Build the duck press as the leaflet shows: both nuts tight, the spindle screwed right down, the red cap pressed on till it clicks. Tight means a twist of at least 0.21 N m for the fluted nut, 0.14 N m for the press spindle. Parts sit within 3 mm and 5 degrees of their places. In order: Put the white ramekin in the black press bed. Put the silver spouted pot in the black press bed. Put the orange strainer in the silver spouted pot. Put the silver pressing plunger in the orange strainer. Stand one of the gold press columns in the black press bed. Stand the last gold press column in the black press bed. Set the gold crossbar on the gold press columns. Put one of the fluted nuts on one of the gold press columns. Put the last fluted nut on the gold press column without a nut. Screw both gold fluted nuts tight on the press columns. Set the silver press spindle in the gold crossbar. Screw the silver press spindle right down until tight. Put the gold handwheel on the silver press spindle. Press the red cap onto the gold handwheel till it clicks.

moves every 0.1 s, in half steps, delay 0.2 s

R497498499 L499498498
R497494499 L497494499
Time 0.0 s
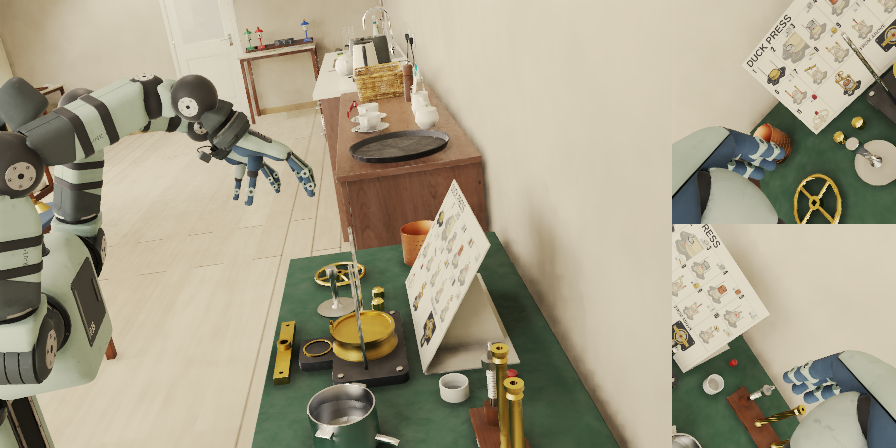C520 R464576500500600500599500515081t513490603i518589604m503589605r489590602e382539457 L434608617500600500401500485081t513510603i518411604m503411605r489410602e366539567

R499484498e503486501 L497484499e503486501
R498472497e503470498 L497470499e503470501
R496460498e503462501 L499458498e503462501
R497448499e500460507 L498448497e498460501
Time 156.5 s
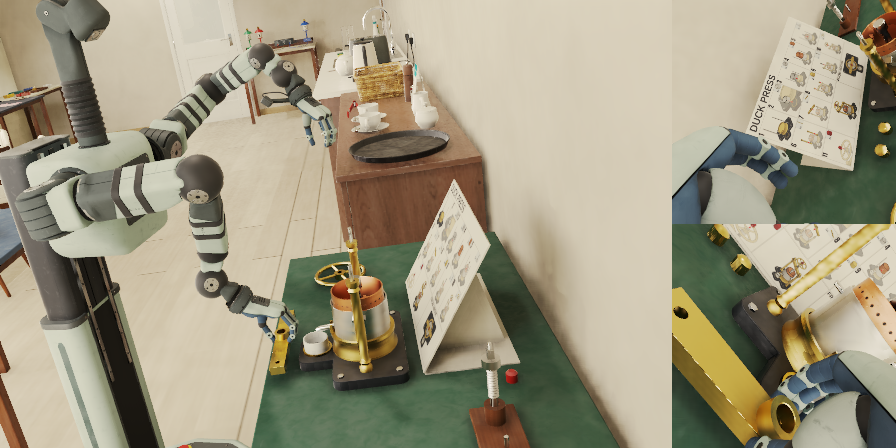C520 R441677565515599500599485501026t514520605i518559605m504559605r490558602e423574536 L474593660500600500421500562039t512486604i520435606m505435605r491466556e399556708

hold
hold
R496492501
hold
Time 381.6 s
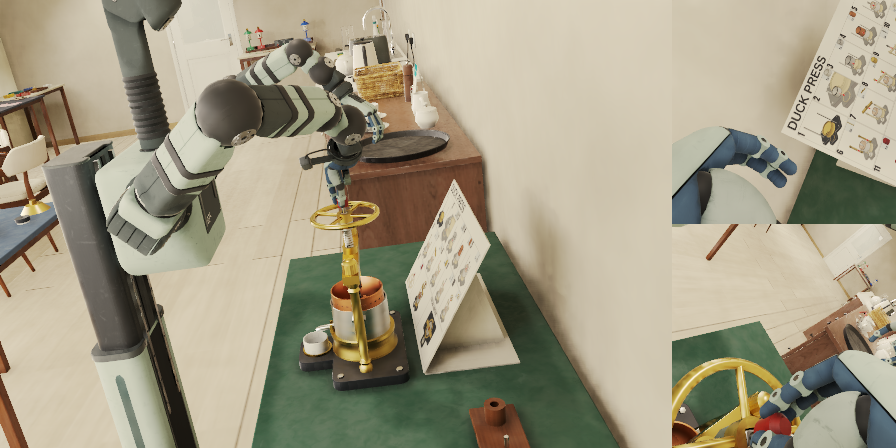C520 R485600556498600507475493597011t512525604i519545605m504551605r491537546e456536472 L503593649500600500410500543042t513488605i520433605m505433605r492466555e420556680

R499506498
R498508497
R496508498
Rt500518494m501487494
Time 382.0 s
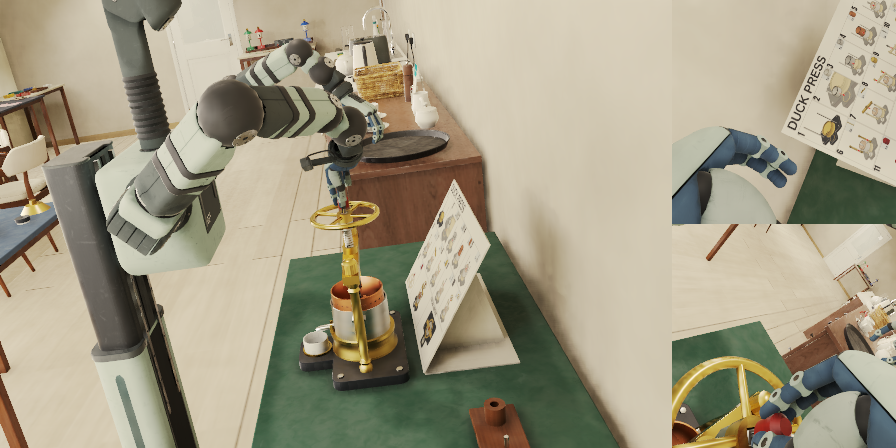C520 R485601556499600507475493597010t512526604i519545605m504552605r491537546e456536472 L503593649500600500410500543042t513488605i520433605m505433605r492466555e420556680

Rt501521492i499492497m501486493
R498506497t501524490i498491496m500485492
Rt502525490m499484492
Ri498492496
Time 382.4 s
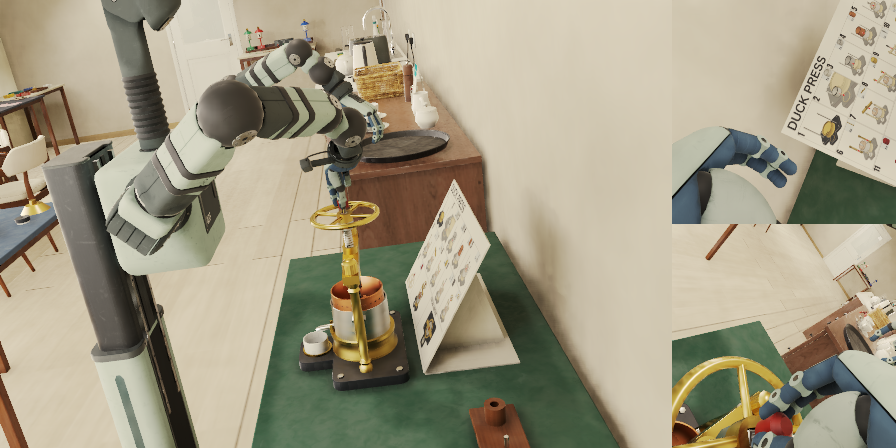C520 R485601557499600507475492597010t511526604i519544605m505552605r491537546e456536472 L503594649500600500410500543042t513488605i520433605m505433605r492466555e420556680

R498498497
R498492497
Rt504522492i499496499m497485493
R498496497t505518494i499499500m496487494
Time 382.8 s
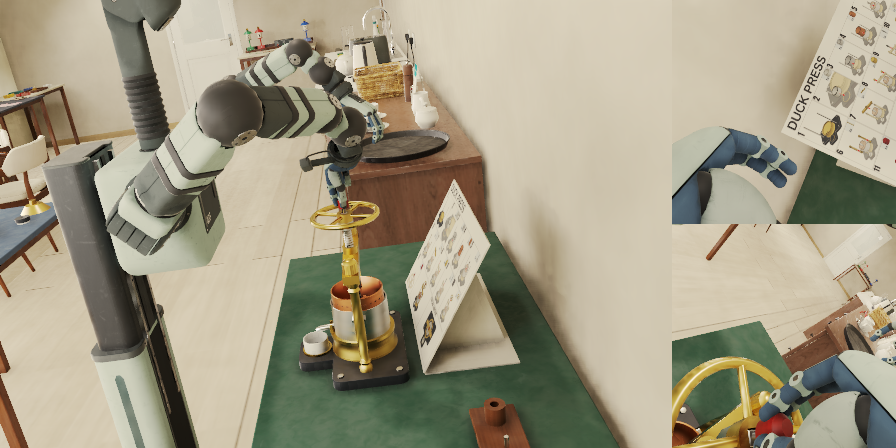C520 R485601556498600507475493597010t509525604i519543604m508552605r491537546e456536472 L503594649500600500410500543042t513488605i520433605m505433605r492466555e420556680

hold
Rt505518494m498486493
R497498499501500502500t503517494i499495498
R497500499502500503500
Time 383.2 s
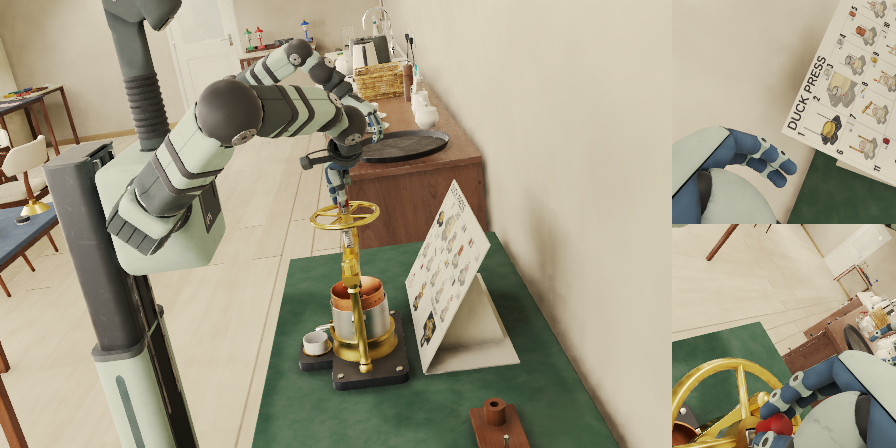C520 R485600556498600507475493597010t513526604i519546605m504552605r491537546e456536472 L503593649500600500410500543042t513488605i520433605m505433605r492466555e420556680

R499500498503500505500
R499500498
hold
hold
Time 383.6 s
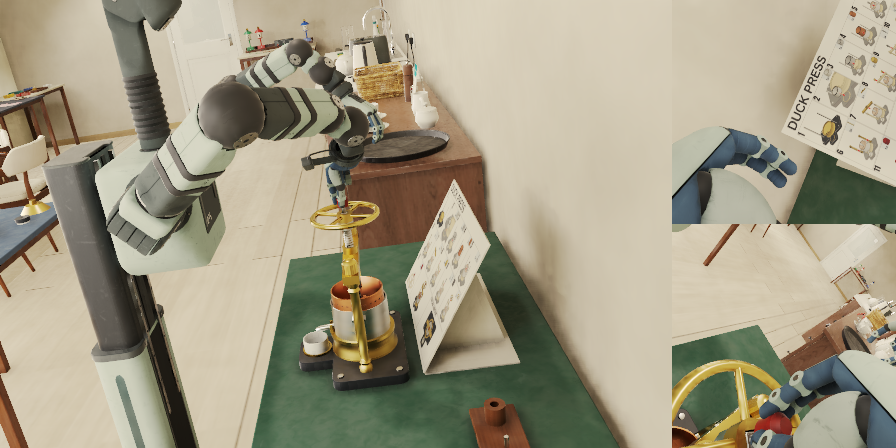C520 R485600557496600509475490596010t513526604i520545605m506552605r491537546e457537472 L503594649500600500410500543042t513488605i520433605m505433605r492466555e420556680

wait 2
R498498497
hold
R499498496
R498498497
hold
Rt500517494i499495498
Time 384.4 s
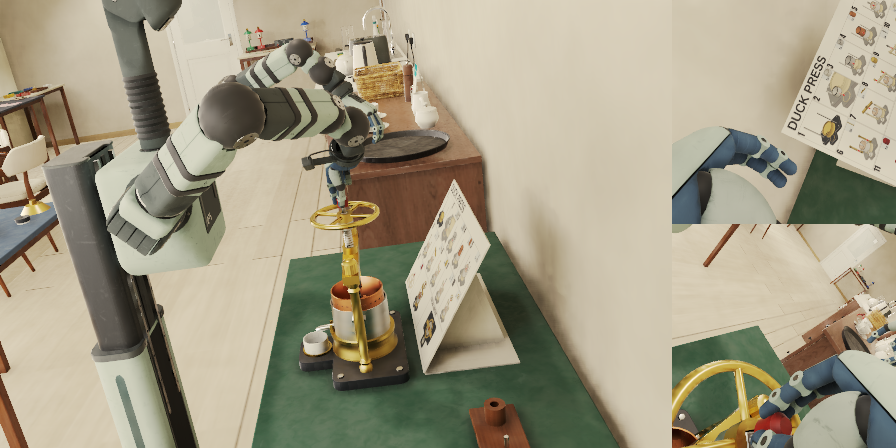C520 R485600556496600509475490596010t513526604i520545605m506552605r491537546e457537472 L503593649500600500410500543042t513488605i520433605m505433605r492466555e420556680

hold
R498504497
R498508497
R498508497
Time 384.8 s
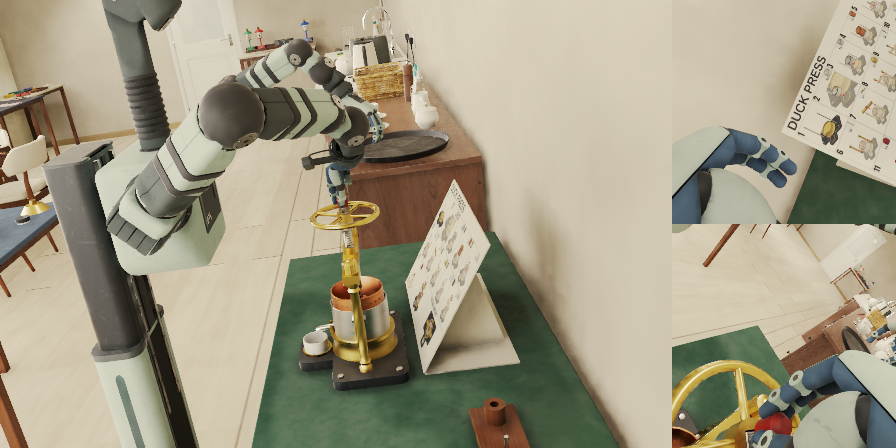C520 R485601556496600509475490596010t513526604i520545605m506552605r491537546e457537472 L503593649500600500410500543042t513488605i520433605m505433605r492466555e420556680

R498506497
hold
hold
hold
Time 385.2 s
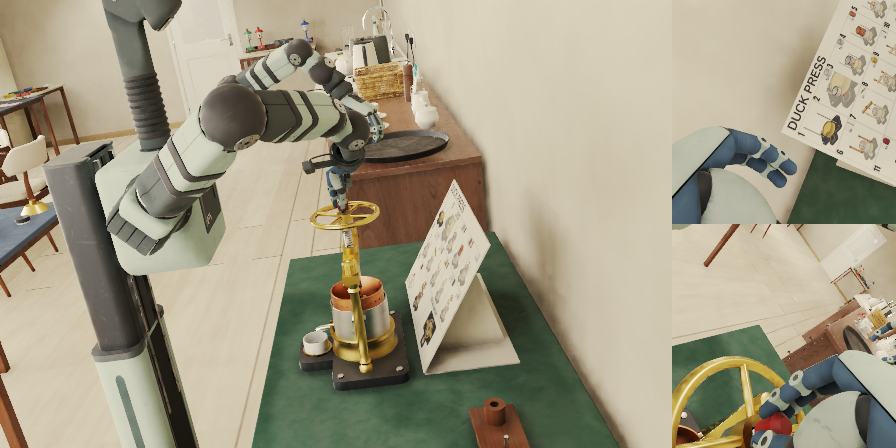C520 R485602556496600509475490596010t513526604i520545605m506552605r491537546e457537472 L503594649500600500410500543042t513488605i520433605m505433605r492466555e420556680

R499506498e507510500
R499510498
R497508499
R497506499500500500500
R497508499t501520493m499485492
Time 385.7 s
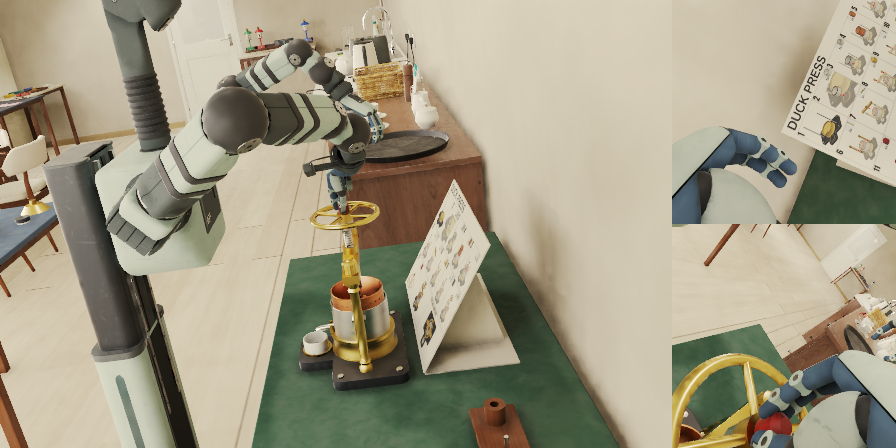C520 R485604556496600509475490596010t513526604i520545605m506552605r491537546e458539471 L503593649500600500410500543042t513488605i520433605m505433605r492466555e420556680

R499510498t501522491i498494497m499484491
R499512498t502525490i498493497m498483491
R497514499
Ri498494498
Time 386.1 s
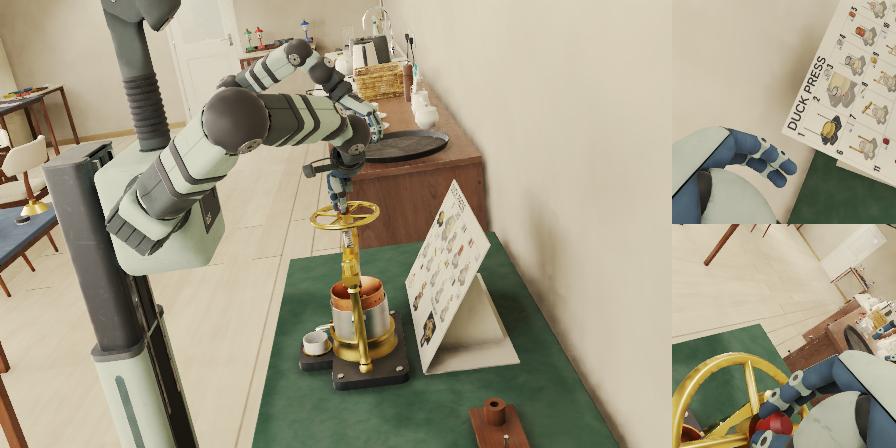C520 R485604556496600509475490596010t513525604i520544604m508552604r491537546e458539472 L502593649500600500410500543042t513488605i520433605m505433605r492466555e420556680

Ri499495498
hold
hold
R499508498
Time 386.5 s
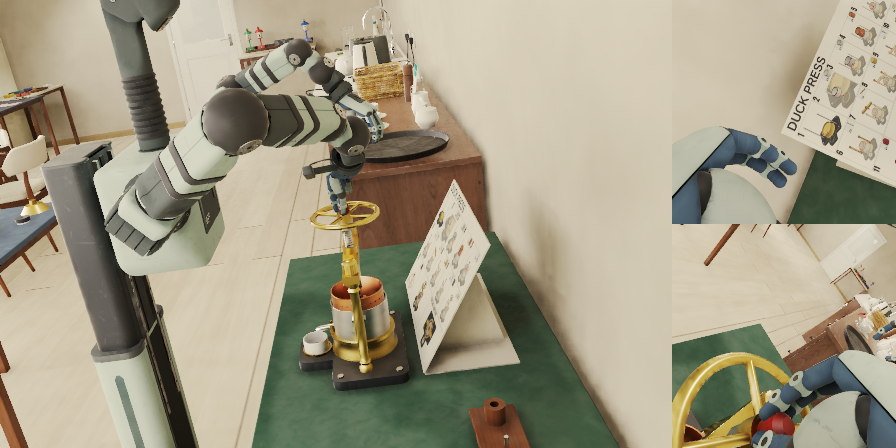C520 R485604556496600509475490596009t512526604i520544604m505552604r491537546e458539472 L502593649500600500410500543042t513488605i520433605m505433605r492466555e420556680

R499504498
R499500498
R499496498
hold
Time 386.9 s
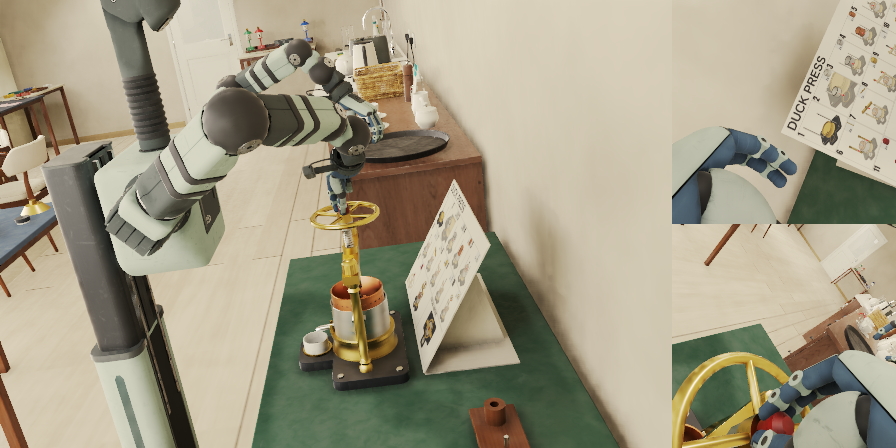C520 R485604556496600509475491596009t513526604i520544604m505552604r491537546e458539472 L503594649500600500410500543042t513488605i520433605m505433605r492466555e420556680

hold
Rt501519493i499496498m499486493
R497500499t500507498i500499499m500495498
Rt500499500i500501500m501500500
R500500500500500500500m501501500
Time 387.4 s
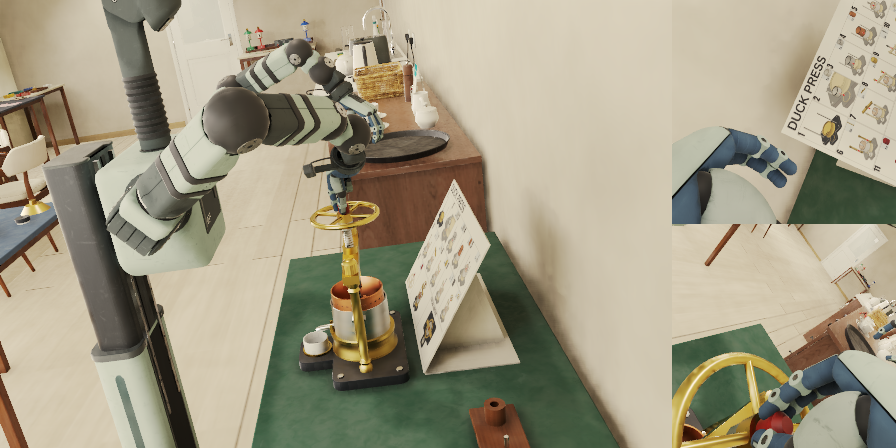C520 R485604556496600509475491596010t513526604i520544604m504552605r491537546e458538472 L503593649500600500410500543042t513488605i520433605m505433605r492466555e420556680

R500498500496500498500i500501500
R503494501491500494500t500500499i500501500m500501500
R506492501488500493500t500498500i500503500m500503500
R508492502489502495500t500494500i500509500m500507500r500499502
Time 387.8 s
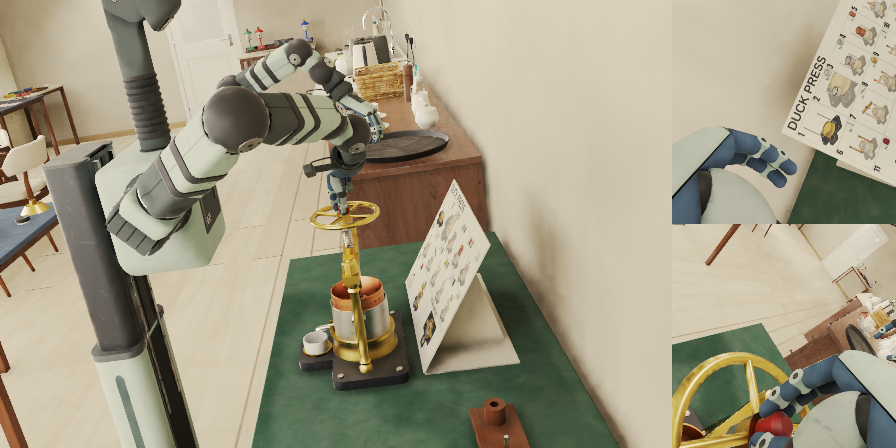C520 R486604556497600506475493597014t513524604i521546605m505554605r491537546e458537473 L503593649500600500410500543042t513488605i520433605m505433605r492466555e420557680

R507494503495502496500t499489501i500516500m500509500r500498505
Rt499489500i498518499m500508500r500498506
Rt500495500i498511500m500504500r500498505
Rt501500500i499502500m500501500r500499504
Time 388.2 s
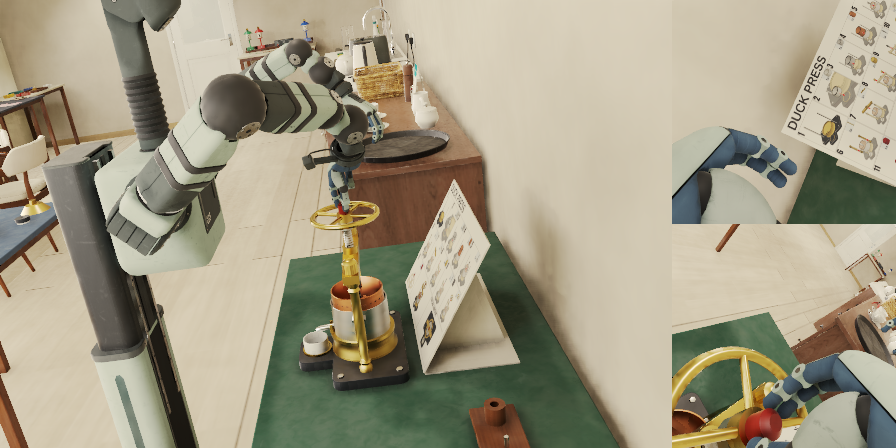C520 R487603557500600500476500597032t513516604i521559605m505562605r492535550e457534476 L503594650500600500410500543042t513488605i520433605m505433605r492466555e420556680

Rt500502501
Rt500501500
R497500495r500500501
R496500491
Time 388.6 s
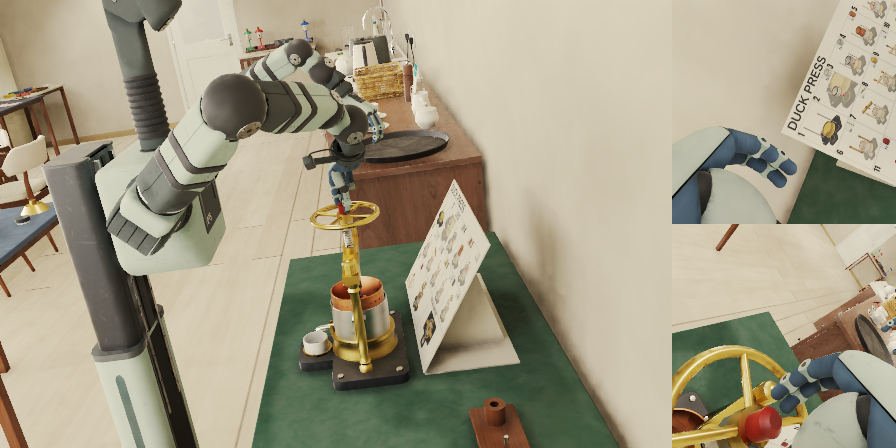C520 R487603557500600500476500597038t513514605i520565605m506564605r492533555e457534476 L503593649500600500410500543042t513488605i520433605m505433605r492466555e420556680

hold
hold
hold
hold
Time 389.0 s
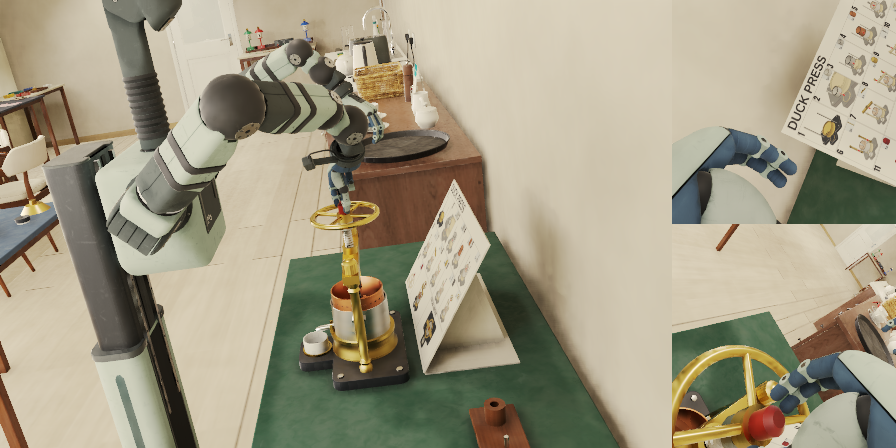C520 R487603556500600500476500597038t513514604i520565605m506564605r492533555e457534475 L503593649500600500410500543042t513488605i520433605m505433605r492466555e420556680

Rt500503500i500497500m500496500
Rt500504500i500496500m500495500
Rt500504500i500496500m500495500
Rt500504500i500496500m500495500
Rt500503500i500496500m500495500
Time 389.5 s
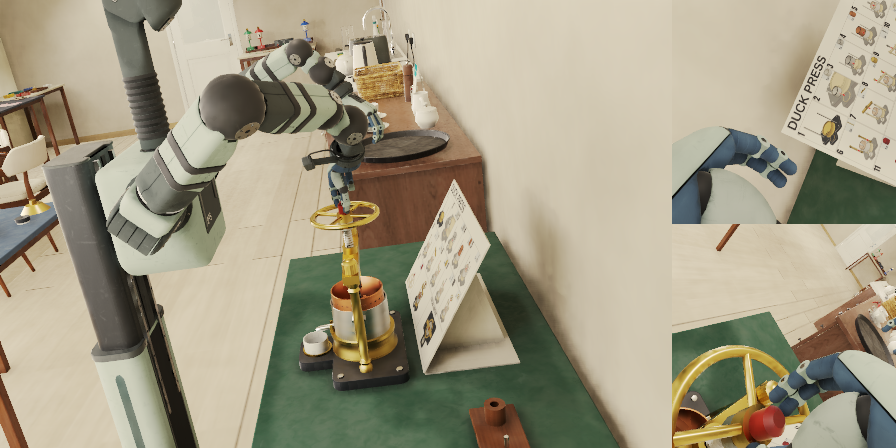C520 R487603556500600500476500597031t513517604i520561605m505560605r492533555e457534475 L503593649500600500410500543042t513488605i520433605m505433605r492466555e420556680

Rt500504500m500495500
Ri500496500m500495500
Rt500504500m500500499
Rt500504500i500496500
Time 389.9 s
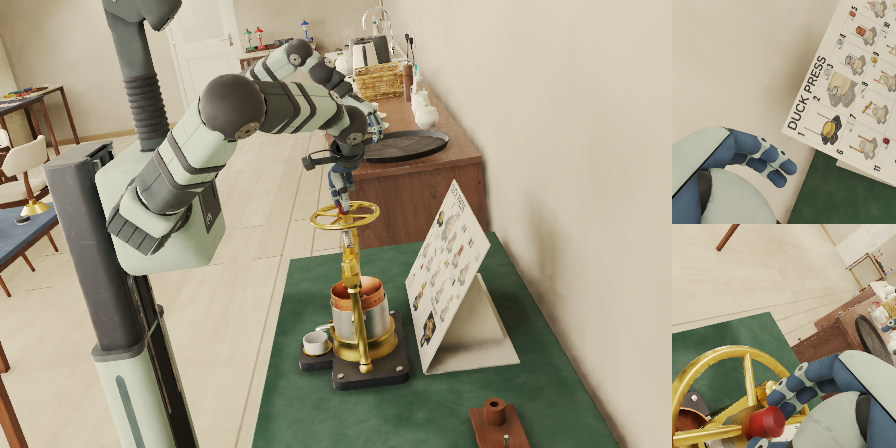C520 R487603556500600500476500597022t513521604i520557605m506555606r492533555e457534475 L503594650500600500410500543042t513488605i520433605m505433605r492466555e420556680

Rt500504500i500496500
Rt500504500i500501500
Rt499500500i500499500
Rt501510497i499494498m500495498r500500499
Rt502520492i498488496m499490496r500500498
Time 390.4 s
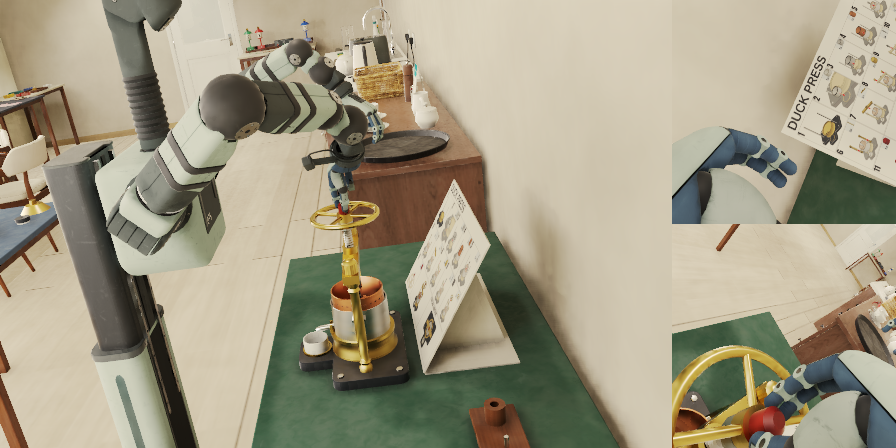C520 R487603556500600500476500597016t513527604i520555605m506556604r492533555e457534475 L503593649500600500410500543042t513488605i520433605m505433605r492466555e420556680

Ri498488496r500500497
R498498497m499490497
Rm500491497r500500498
Rr500500498
Rr500500498
hold
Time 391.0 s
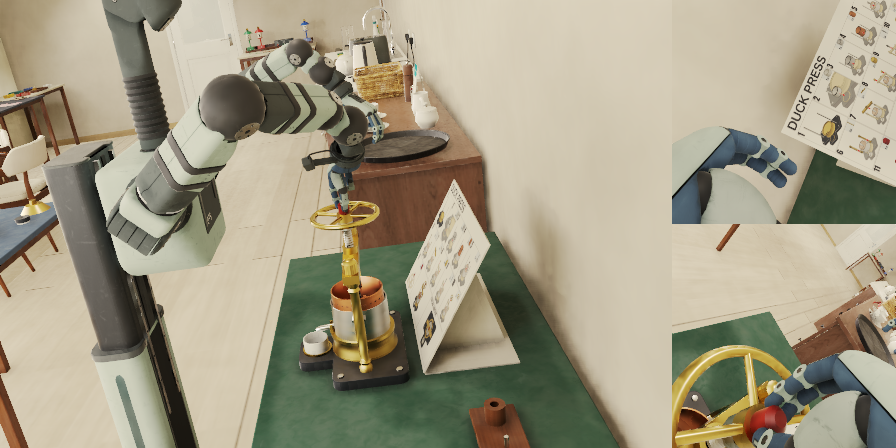C520 R487603556500600500476500597014t513528604i520554605m505555605r492534551e457534475 L503594649500600500410500543042t513488605i520433605m505433605r492466555e420556680

Rr500500498
hold
hold
Rr500501498
R498496497
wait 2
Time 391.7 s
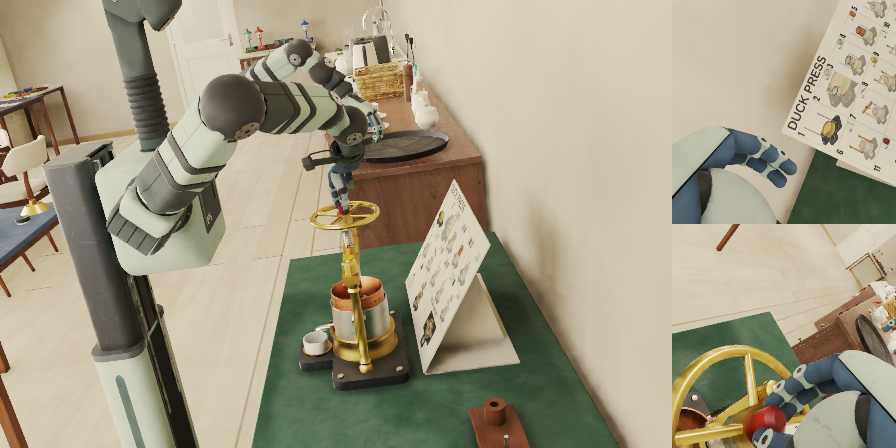C520 R487603556500600500476500597014t513528603i520554605m505555605r492534548e457534475 L503594650500600500410500543042t513488605i520433605m505433605r492466555e420556680

R498498497r500501500
R498500497
R499504498
R499506498
R499508498
R499510498t502520492i498487496m500490496r500501499
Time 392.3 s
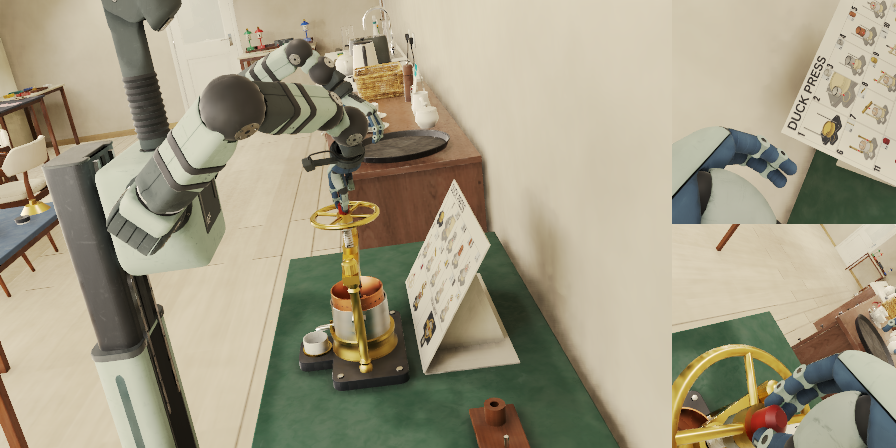C520 R487603556500600501476499597014t513528603i520554605m505555604r492535547e457535475 L502593649500600500410500543042t513488605i520433605m505433605r492466555e420556680

R498512497t502523490i498486495m500488495
R498512497t503526489i498485495m499487495
R498512497i498486495m499488495
hold
Rt503526488
hold
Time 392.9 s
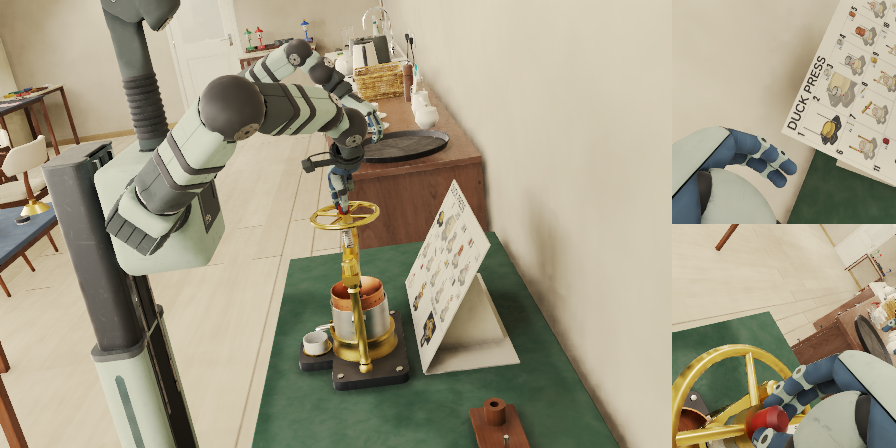C520 R487604556500600501476499597013t513528603i520552605m505554604r492536546e457535475 L502593649500600500410500543042t513488605i520433605m505433605r492466555e420556680

hold
R498508497
R499502498
R498498497
R498494497
R498494497
R498494497499500498500t502523490i498487495m500489495
Rt501517493i499490497m500492497
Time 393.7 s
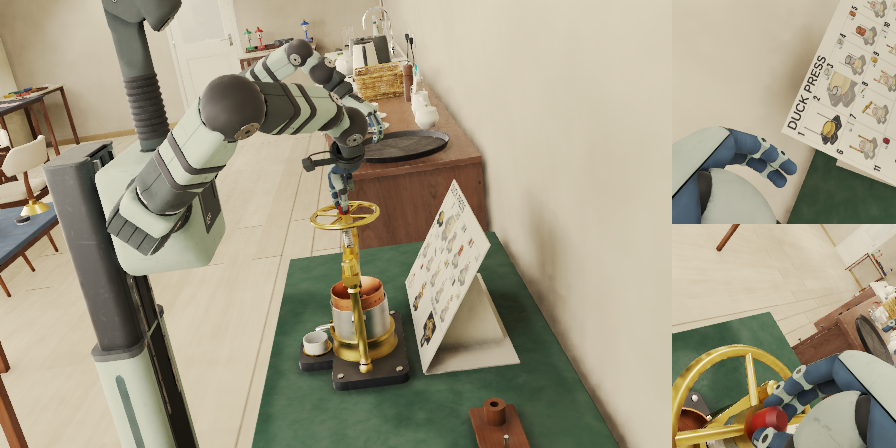C520 R487603556500600500476500597013t513528604i520553605m505554604r492536546e457534475 L503594650500600500410500543042t513488605i520433605m505433605r492466555e420556680

Rt501520492i498488496m500490496
Rt501517494i498491497m500492497
R498498497t500506498i499497499m500497499
Rt500499500i500500499m500500499
Ri500500499
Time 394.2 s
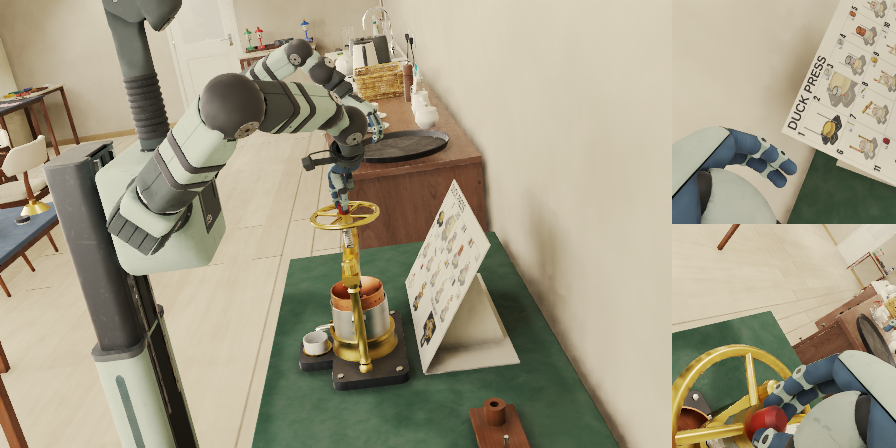C520 R487603556500600500476500597015t513527604i520554605m505555605r492536546e457534476 L503593650500600500410500543042t513488605i520433605m505433605r492466555e420556680

R499496498t500499500i500500499m500500499
R499482498i500501500m500501500
R499464498t500497500i500502500m500502500
R497458499t500492500i500506500m500507500r500499502
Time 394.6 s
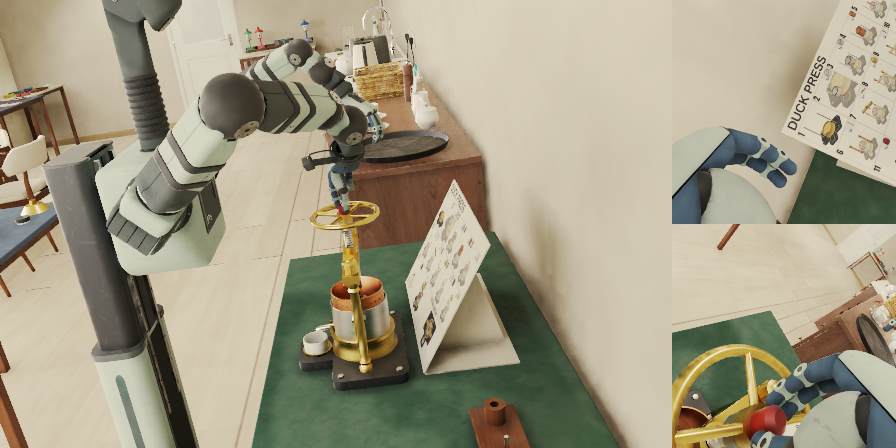C520 R487602556500600500476500597019t512525604i520556605m505557604r492536546e456533476 L503594649500600500410500543042t513488605i520433605m505433605r492466555e420556680

R496462498t500489501i500509501m500510501r500498505
R496478498r500498506
Rt500495500m500503500r500499505
Ri500501500r500500504
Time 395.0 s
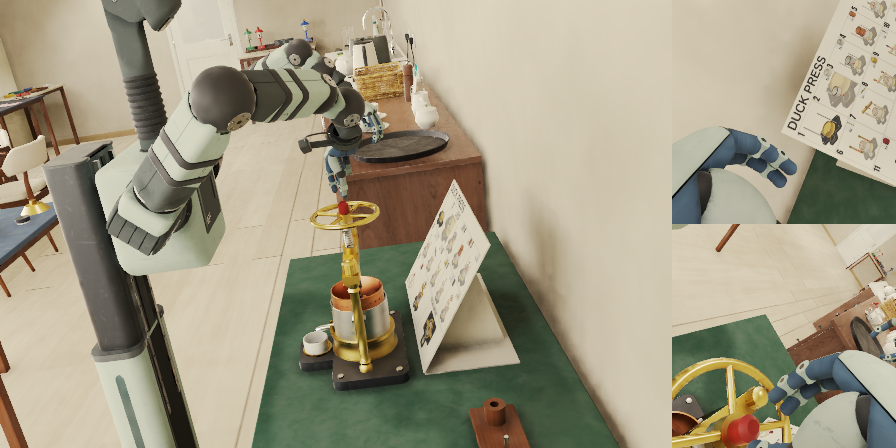C520 R487594556500600500476500597038t512515605i520565606m505566605r492534552e454531476 L503593649500600500410500543042t513488605i520433605m505433605r492466555e420557680

Rm500499500r500500503
Rt500499500
hold
hold
hold
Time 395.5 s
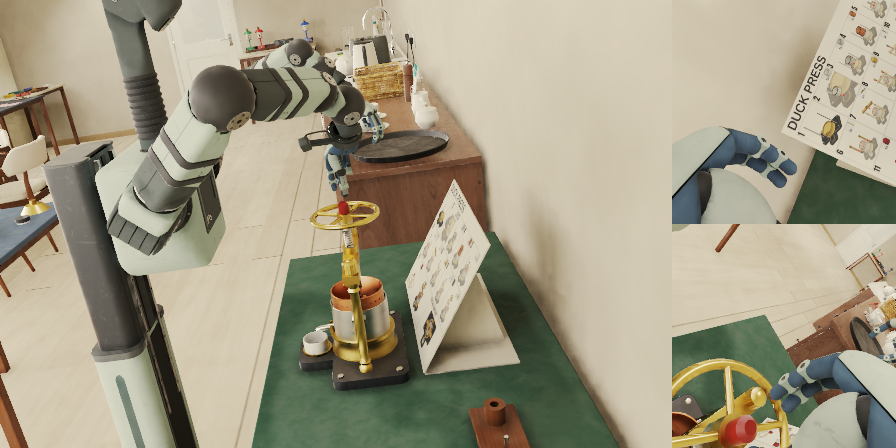C520 R487594556500600500476500597039t512513604i520565606m505565605r492534555e454531476 L503593649500600500410500543042t513488605i520433605m505433605r492466555e420556680

hold
R492484474
R484468448
R479454427e457498447
R477448414
R477452409
